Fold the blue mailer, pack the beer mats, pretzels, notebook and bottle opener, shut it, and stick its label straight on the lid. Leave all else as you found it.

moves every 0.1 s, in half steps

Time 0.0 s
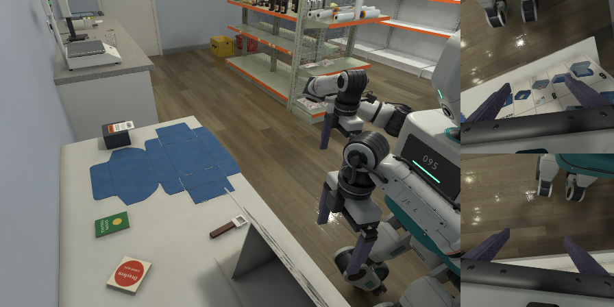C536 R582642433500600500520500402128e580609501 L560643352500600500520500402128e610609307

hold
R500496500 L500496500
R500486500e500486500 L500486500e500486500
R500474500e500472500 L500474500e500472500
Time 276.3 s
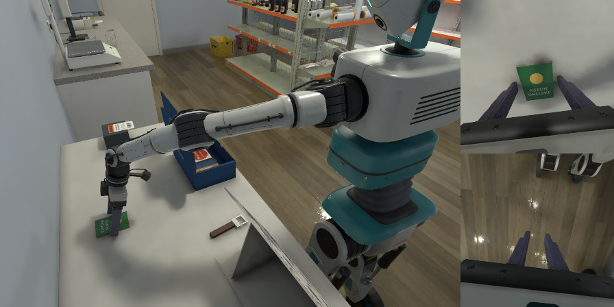C536 R608654524501600499409501460033e683584525 L398687407472595487541500409094e478587390

hold
L500500500500500500496
hold
L500500500500500500496
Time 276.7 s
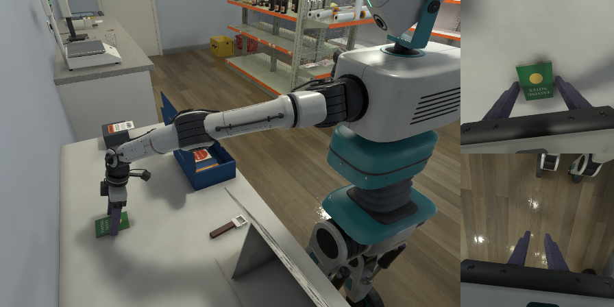C536 R608654524501600499409501460033e683584525 L398687407472595487541500409086e478587390

L500500500
L500500500500500500496
hold
L500500500500500500496
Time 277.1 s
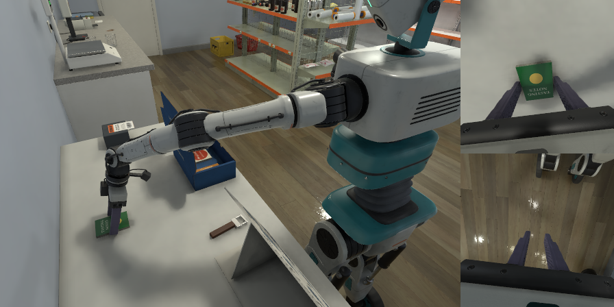C536 R608654524501600499409501460033e683584525 L398687407472595487541500409078e478587390

hold
L500500500500500500496
hold
L500500500500500500496
L500500500500500500505
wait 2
L506482505
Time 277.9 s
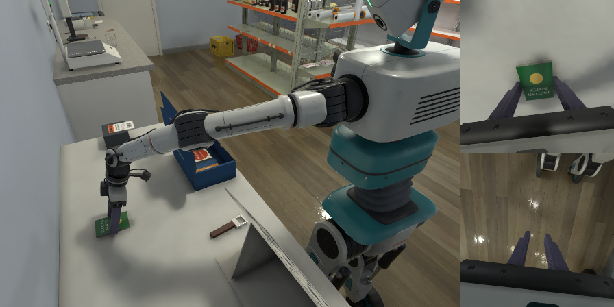C536 R608654524501600499409501460033e683584525 L398686407472595487541500409073e478587390

L511464507
L519446508
L531434507502498496500
L553434498503498494500
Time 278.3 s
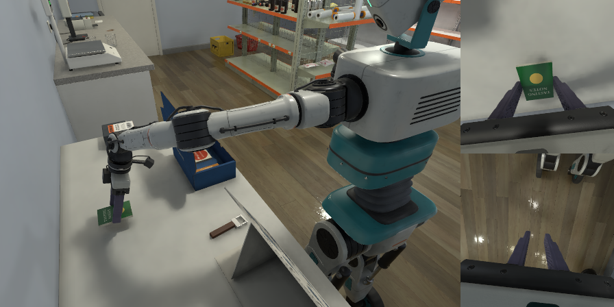C536 R608654524501600499409501460033e683584525 L404674409473596488542500409073e479581380

L572442488503498492500
L581452481503498492500e533486419
Re498504500 L583460477503498492500e539494424
L587470473503498490500e542496428
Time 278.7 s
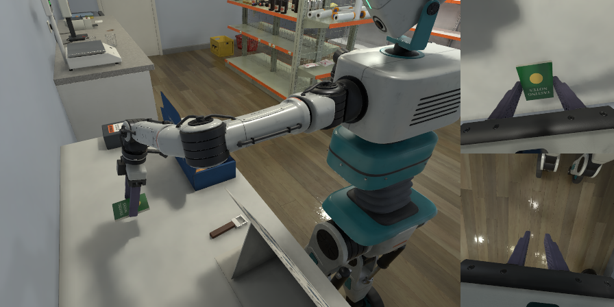C536 R608654524501600499409501460033e683584525 L422663404477597490543501410073e487577362

L594478472503498488500e544496432
L598484472505498489500e547496437
L601486477505498489500e549496441
L600486487505498487500
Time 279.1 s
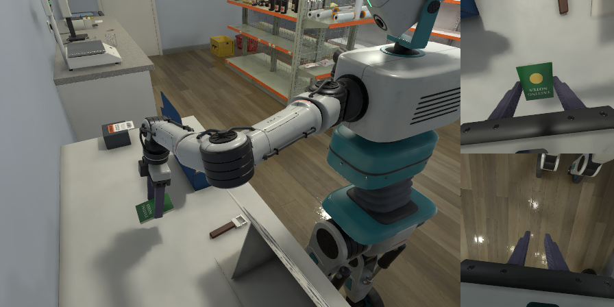C536 R608654524501600499409501460033e683584525 L443659399484598493544501410073e498576347

L597486496504498486500
L593486514503500488500
L589486530503500488500e516502486
L589490536505500489500e511504491
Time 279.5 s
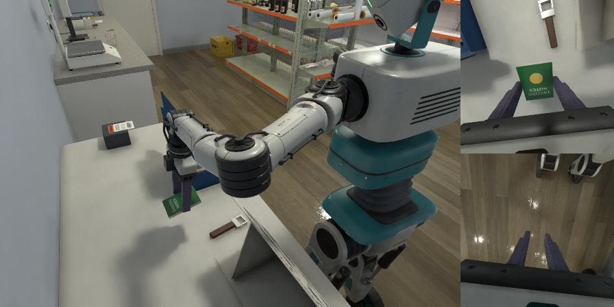C536 R608654524501600499409501460033e683584525 L463656403491600496544500410073e505575341

L589494536505500489500e507502495
L588498538505500489500e500502500
L586498544503500490500e491502507
L577498547503500492500e482502514
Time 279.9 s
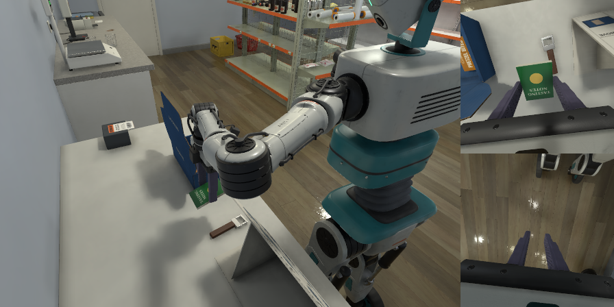C536 R608654524501600499409501460033e683583525 L482655412498600499545500410073e505576341

L565498551e471502525
L553498570500500500500e446504552
L540498591498500504500e422506584
L525498601497500506500
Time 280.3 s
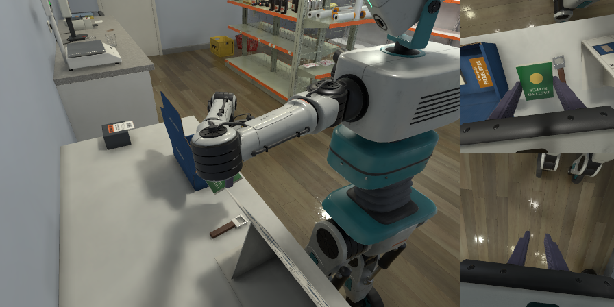C536 R608654524501600499409501460033e683584525 L493654429496600498545500410073e493576353

L511498602497500506500
L494498592497500506500
L481498584499500506500
L469500581499500508500
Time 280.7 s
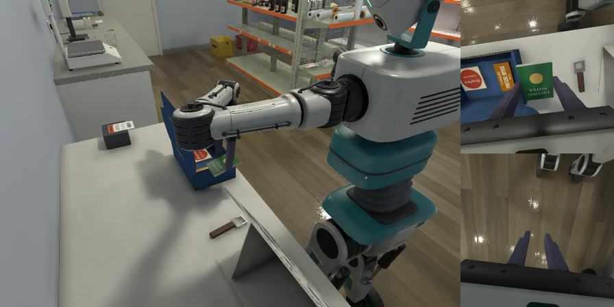C536 R608654524501600499409501460033e683584525 L491654449492600495545499411073e480577377

L463504582497500510500
L460506586495500511500
L458508588497502512500e491500598
L458510590497502512500e498498596
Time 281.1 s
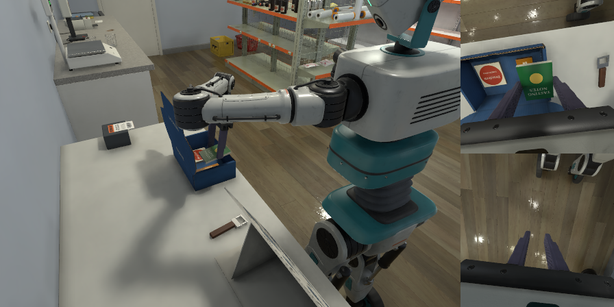C536 R608654524501600499409501460033e683583525 L482656468484598491545499411073e477578399

L456510590497500512500e506502595
L456506590497500512500e512504592
L454506590497502510500e518504591
L450516585499502510500e525508587
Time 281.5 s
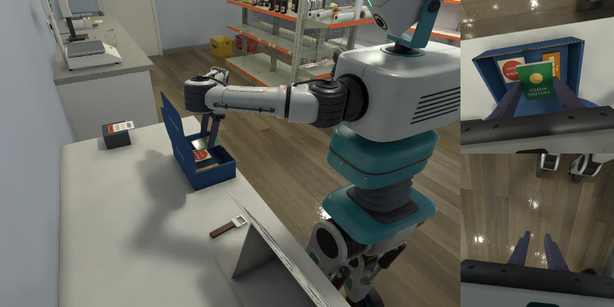C536 R608654524501600499409501460033e683583525 L472658489478597487545499411073e479579421

L447526579499500510500
L453540559499500508500
L464556536499502506500
L474570517
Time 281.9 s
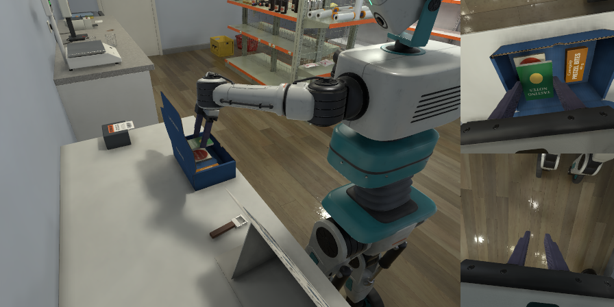C536 R608654524501600499409501460033e683583525 L464668500473595486545499411073e486583436

L479578504
L486566496502500502500
L494546497
L498522500
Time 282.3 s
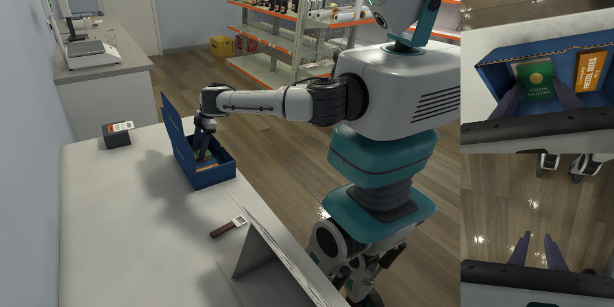C536 R608654524501600499409501460033e683583525 L461681500472595486545500411073e489591439

hold
hold
R500496500 L500496498
L500498500
L500502502
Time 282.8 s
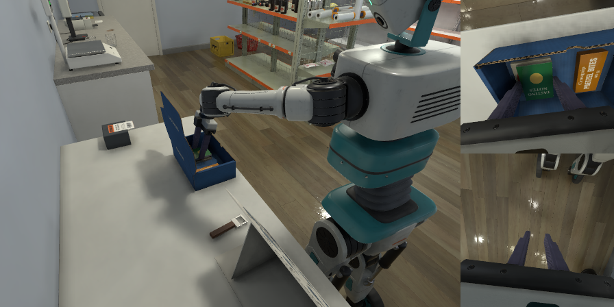C536 R608654524501600499409501460033e683583525 L461681500472595486545500411073e489591439

L502506502
L502508502
L500508500
L500506500
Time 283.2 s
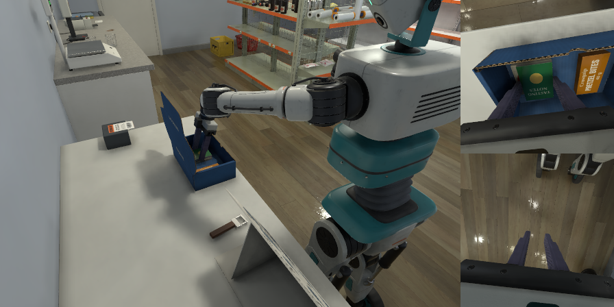C536 R608654524501600499409501460033e683583525 L462683500472595486545500411073e489592440

L500506500
L500506500
L500498500
hold
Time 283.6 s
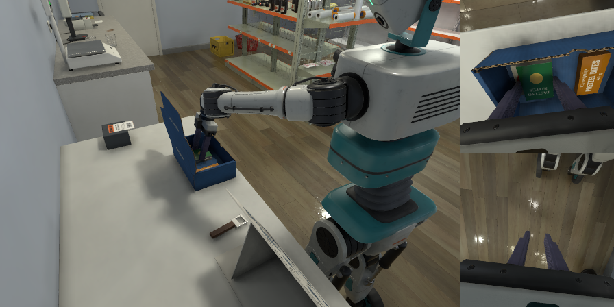C536 R608654524501600499409500460033e683583525 L462683500472595486545500411073e490592440

L498498500
hold
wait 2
L500498500500500500514
L500496500500500500511
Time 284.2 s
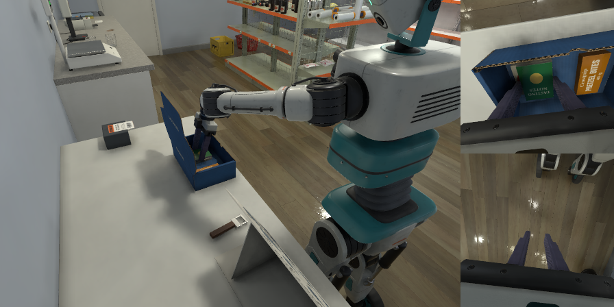C536 R608654524501600499409501460033e683583525 L461683500472595486545500411073e489592440

hold
hold
hold
hold
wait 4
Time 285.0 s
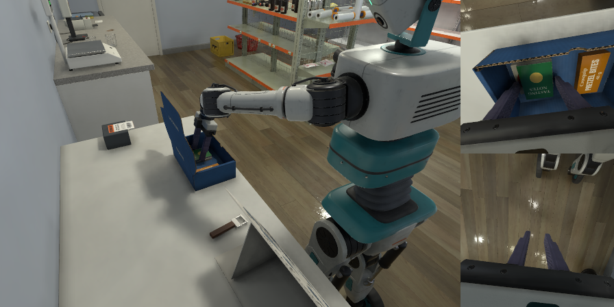C536 R608654524501600499409501460033e683583525 L461682500472595486545500411084e489592440

L500504500
L500506500
hold
hold
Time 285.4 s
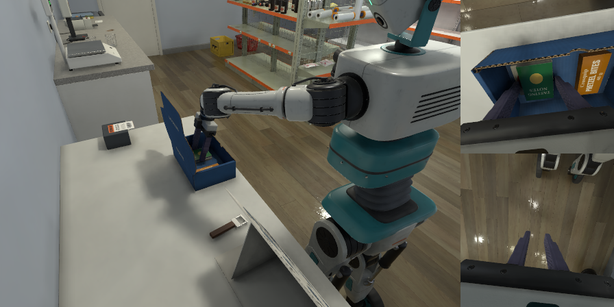C536 R608654524501600499409501460033e683583525 L461683500472595486545500411084e489592440

L500496502
L504478504500502498500
L507456507500504498500
L511438507500506496500
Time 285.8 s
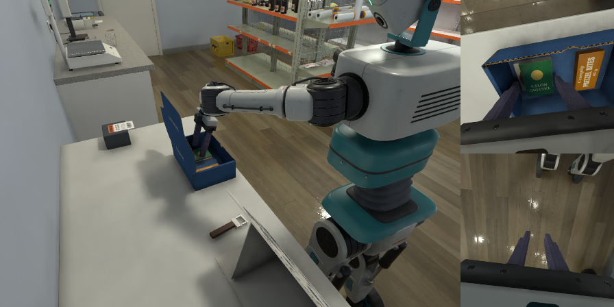C536 R608654524501600499409501460033e683583525 L463676501473595487543500410084e488590439

L515428506501510494500
L522428500501520492500
L529434493503528490500
L534446486503530488500e477468457
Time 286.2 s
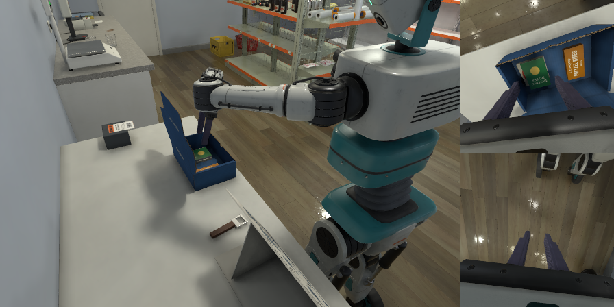C536 R608654524501600499409500460033e683583525 L468661501478597494527500404084e484583432

L538460482501532488500
L545474479499534490500
L551482479499532492500
L555488480499532492500
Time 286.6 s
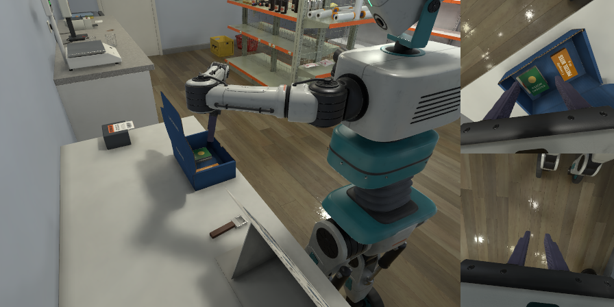C536 R608654524501600499409500460033e683583525 L478655496483599499501499400084e480579424

L556490482499534492500
L558490480499534492500
L561490476499532492500
L561492476497532494500
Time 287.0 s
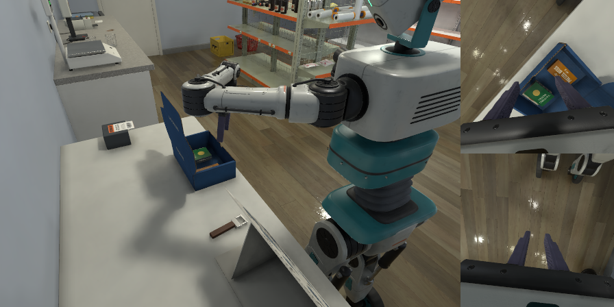C536 R608654524501600499409500460033e683583525 L492653492489599502475499403084e479579418

L561496478497534494500
L560498480497534494500
L561500478497532494500e500494498
L563502479497532494500
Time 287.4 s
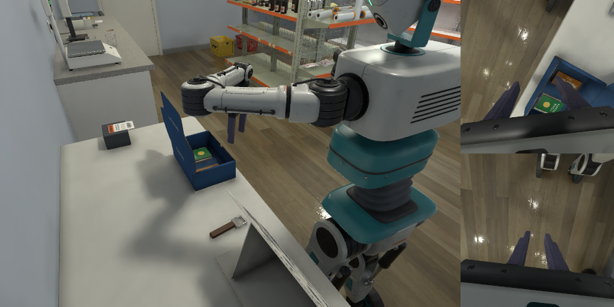C536 R608654524501600499409500460033e683583525 L505652487493600503451499413084e478578417

L563504479497534494500
L565502479497534494500
L562498483496534496500
L558498482496532496500
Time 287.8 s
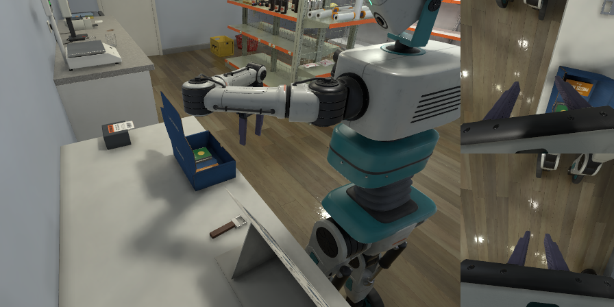C536 R608654524501600499409501460033e683583525 L519652483497600501430499429084e479579419

L554500482496528496500
L544500483496522496500
L532500487498516498500
L517500494498508498500
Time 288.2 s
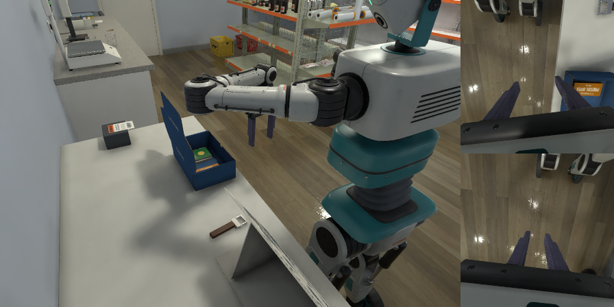C536 R608654524501600499409501460033e683583525 L528652479499600500420499440084e480579422

L506500499
L500500500500500500500
L500500500
hold
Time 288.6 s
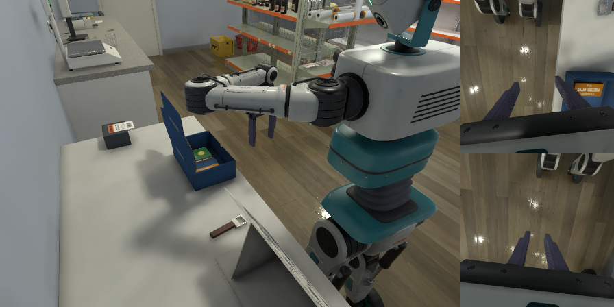C536 R608654524501600499409501460033e683583525 L528652479500600500420499441084e480579422

B504500499
B511500496
B520500493
B528500490
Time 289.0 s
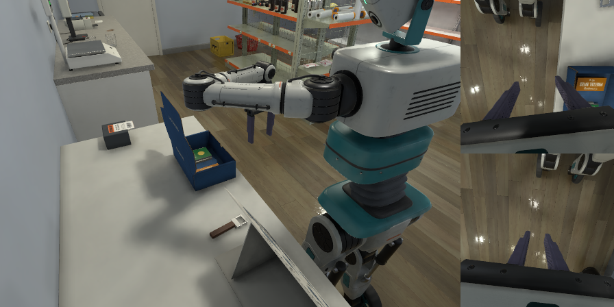C536 R608654529501600499408501461033e682583528 L527652486500600500419500442084e478579428

B535499487
B541499485
B547499483
B552499480
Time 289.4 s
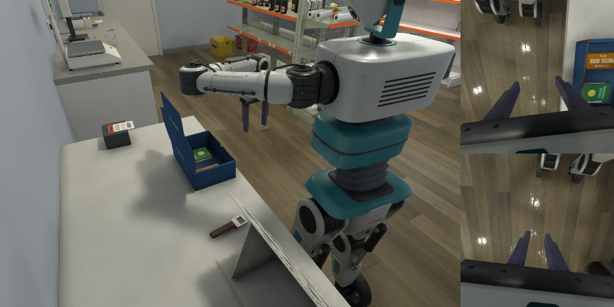C536 R606654547501600499406501466033e681583542 L523652508500600500416500446084e472579451

R500496502 L500496502 B557499478
B562499477
B565499476
B567499476
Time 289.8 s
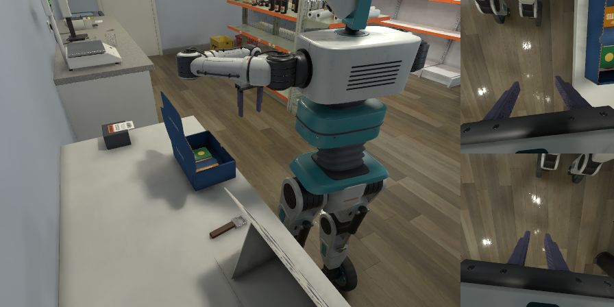C536 R605653574501600499404501473033e679583562 L519652541500600500412500452084e465579486

B568498475
B569498474
B569498474
B567499475
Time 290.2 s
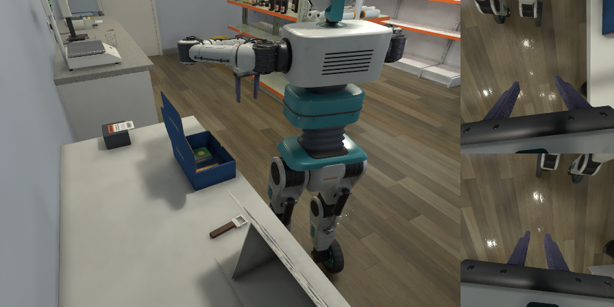C536 R606653603501600499402500480033e679583585 L518652577500600500409499459084e459579527

B565499477
B562499478
B558499479
B553499480
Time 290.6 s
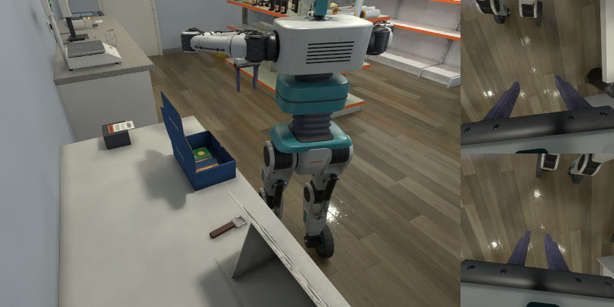C536 R609653628501600499401500487033e681583606 L520652608500600500406499466084e457579563

B547499482
R500504498 L500504498 B541499484
B535499487
B528500490
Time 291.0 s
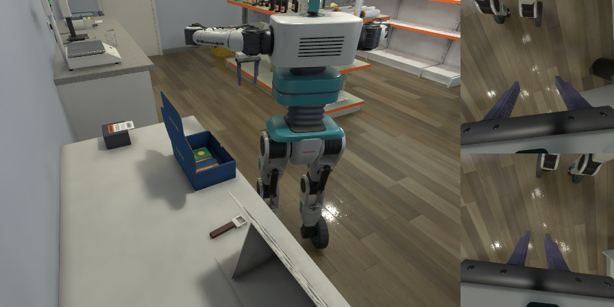C536 R612654644501600498400500492033e683583620 L522653628500600499405499470084e457579588

B520500493
B513500495
hold
B500500503
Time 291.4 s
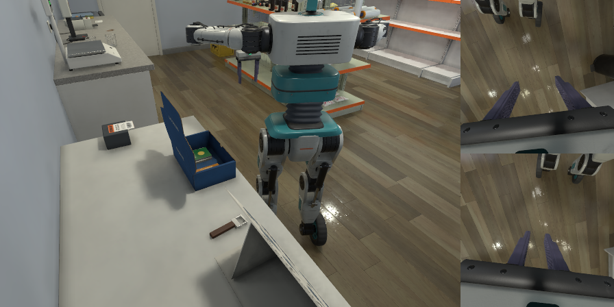C536 R613654649501600498400500493033e684583624 L522653634500600499404499471084e458579597

B499500508
B500500514
B501500520
B501500525
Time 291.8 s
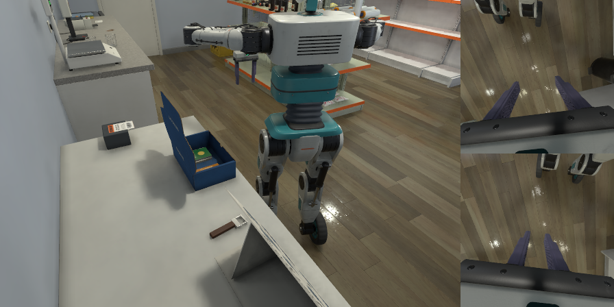C536 R608654650501600499401500488033e680583628 L518652630500600500406499466084e456579591

R498494500 L498494498 B500500530
B500500536
B500500541
B500500546
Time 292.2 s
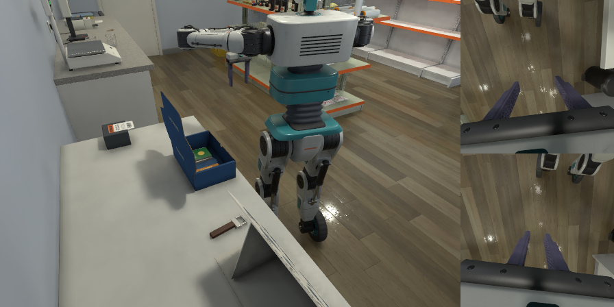C536 R595653652501600499403501476033e670583639 L508652622500600500410500456084e451579577

B500500550
B500500555
B500500559
B500500563
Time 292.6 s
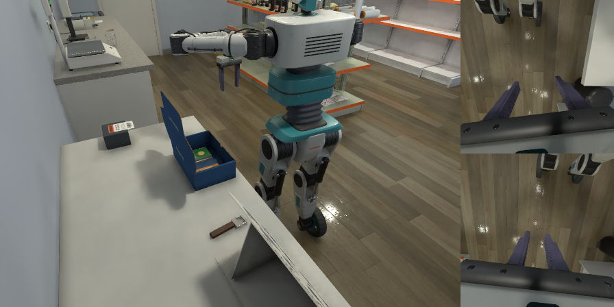C536 R575653653501600499409501460033e652583652 L495652608500600500420500441084e447579554

B500500566
R498500500 B500500570
B500500573
B500500575
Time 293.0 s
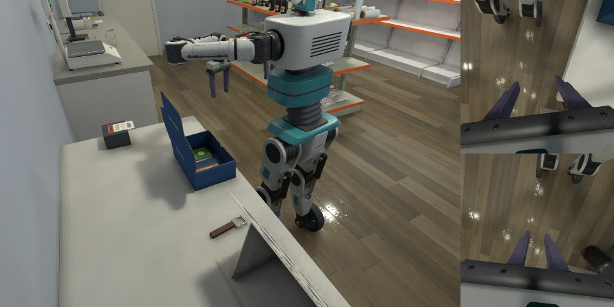C536 R551653649501600499420501440033e627583665 L483652587500600500435500424084e448579525

B500500577
B500500580
B500500582
L499500497 B500500582
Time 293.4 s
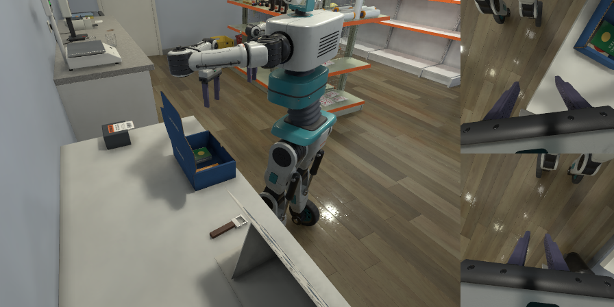C536 R525653638502600499437501422033e595583673 L475652561500600500456500410084e456579493

B500500582
B500500583
B500500584
B500500583
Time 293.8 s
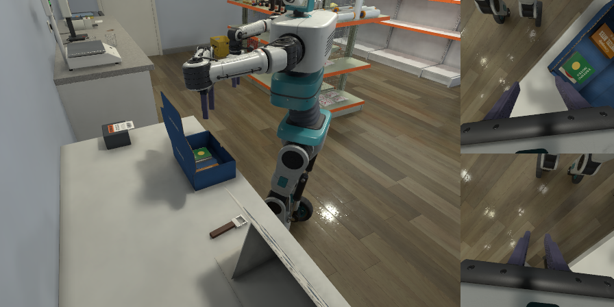C536 R503653620502600500459501409033e562583672 L474652533500600500480500402084e474579462

B500500582
B500500580
B500500579
B500500577
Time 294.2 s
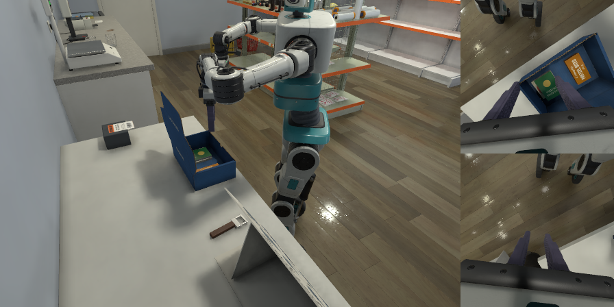C536 R486653598502600500483501401033e530583663 L479652507500600500505500400084e497579437

B500500575
B500500572
B500500569
B500500566
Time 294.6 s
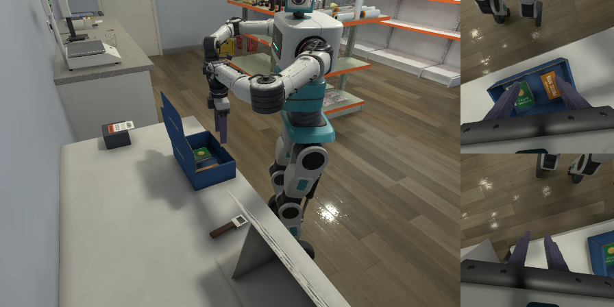C536 R476653576502600501505501400033e504583648 L490652485500600500527500404084e523579421

L499500502 B500500562
B500500558
B500500553
B500500549
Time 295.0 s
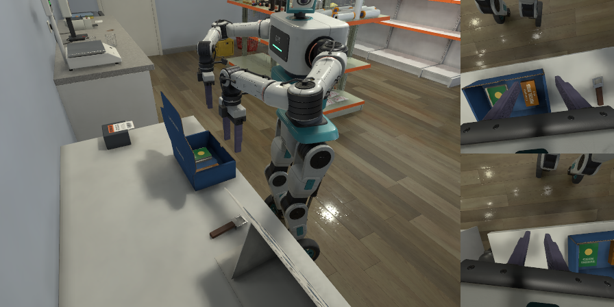C536 R472653557501600501523501403033e486583632 L501652470500600500543500410084e546579413

R500500502 B500500545
B500500540
B500500534
B500500529
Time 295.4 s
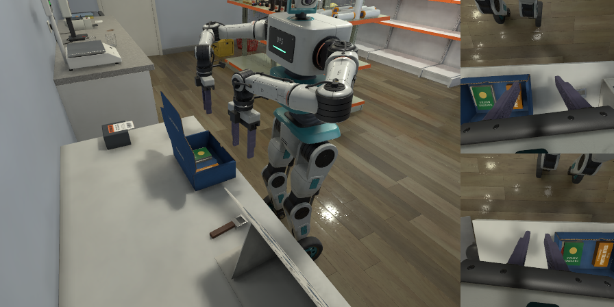C536 R471653544501600501534501406033e476583620 L510652461500600500554500416084e563579409

B500500524
B500500518
R500506502 L498506502 B500500512
B500500506
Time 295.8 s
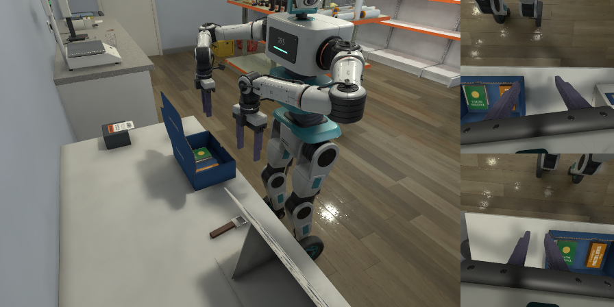C536 R471654539501600501539501408033e472583614 L514652458500600500558500419084e570579408

hold
R500498500
hold
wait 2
E495501
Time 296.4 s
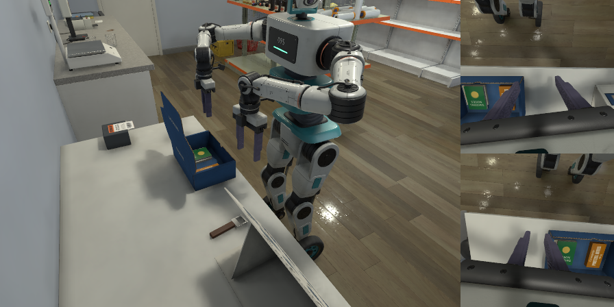C536 R471654539501600501539501408033e472583613 L514652458500600500558500419084e570580409

E477502
E447504
E415507
E386510
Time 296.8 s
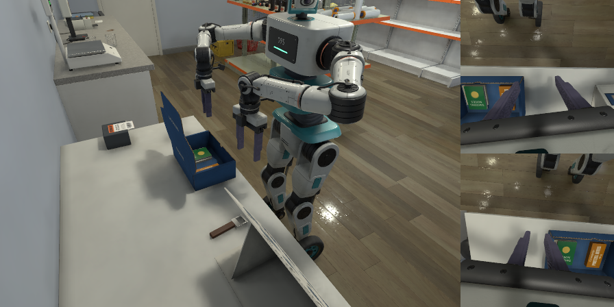C536 R471654539501600501539501408033e472583613 L514652458500600500558500419084e571580409

E365511
E354512
E354512
E365511
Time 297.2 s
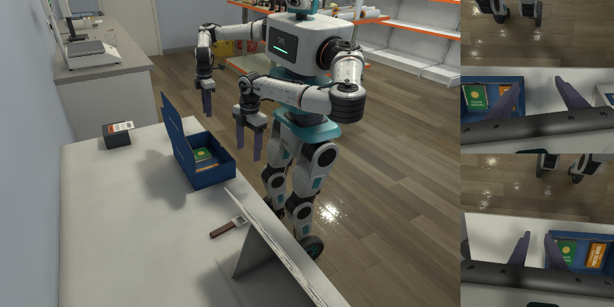C536 R471654539501600501539501408033e472583613 L514652458500600500558500419084e571580409

E386510
E416507
E451504
hold
